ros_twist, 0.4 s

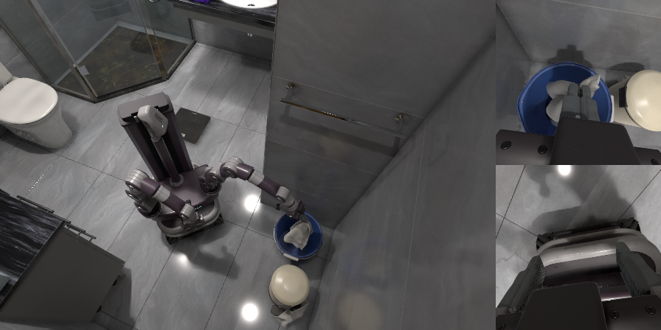R 286 15 388, 0 0 -100, 0 -100 0, 94. L 521 564 490, 52 42 -75, 64 -77 2, 4. Camera 878 92 1950, -46 19 -87, 39 92 0

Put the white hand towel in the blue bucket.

right_twist: {linear: {x: 0.000, y: 0.000, z: 0.000}, angular: {x: 0.00, y: 0.00, z: 0.00}}
right_gripper: {position: 0.094}
left_twist: {linear: {x: 0.000, y: 0.000, z: -0.243}, angular: {x: -0.22, y: 0.34, z: -0.04}}
left_gripper: {position: 0.000}
